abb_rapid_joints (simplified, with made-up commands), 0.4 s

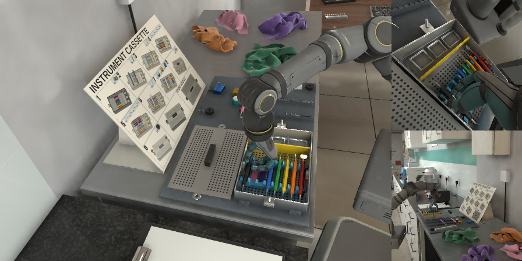R joints 2 47 67 80 -39 83 -131, 425 291 35, 51 16 -85, -82 -22 -53, 10, tips 13 27 105, 17 49 105, 4 50 105. Torso joints 479. Base. Camera 189 779 642, 48 -57 -67, -82 -56 -11
MoveAbsJ [2.1,47.1,67.1,80.5,-38.8,82.7,-131.3], v10, fine, tool0;
g_MoveTo 9.8;
Set_thumb [12.7,27.4,104.6];
Set_index [17.4,49.3,105.4];
Set_middle [3.9,50.4,104.6];
Set_torso [479.4];
Set_base [0.0,0.0,0.0];

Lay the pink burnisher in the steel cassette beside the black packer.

MoveAbsJ [3.2,44.7,68.7,81.1,-37.2,84.3,-131.1], v50, fine, tool0;
g_MoveTo 10.1;
Set_thumb [13.0,28.2,104.4];
Set_index [17.5,51.6,105.4];
Set_middle [3.8,50.5,105.7];
Set_base [0.1,0.0,0.0];
